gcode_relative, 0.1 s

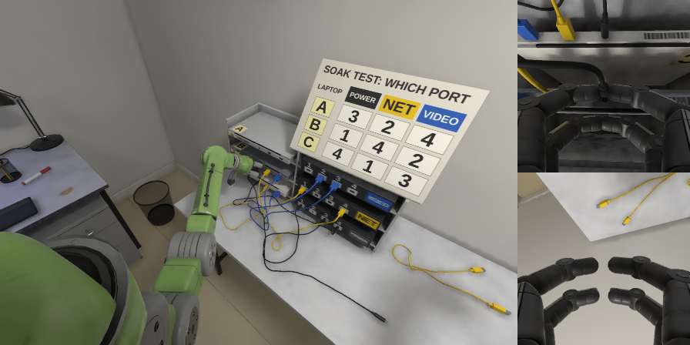R 507 -429 1101, 50 -35 -79, 57 82 0, 8, tips 18 -12 131, 18 12 131, -18 12 130, -18 -13 131. L 757 343 940, 76 -25 -60, 32 95 0, 5, tips 19 10 130, 18 -11 130, -18 -6 131, -18 3 131. Base. Head 25 41. Camera 110 36 1537, 68 32 -66, 42 -91 0

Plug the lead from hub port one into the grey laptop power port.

T1 G91 G1 X0.0 Y0.0 Z0.0 A0.0 B0.0 C0.0 S8.6
T2 G91 G1 X0.0 Y0.0 Z0.0 A0.0 B0.0 C0.0 S0.0
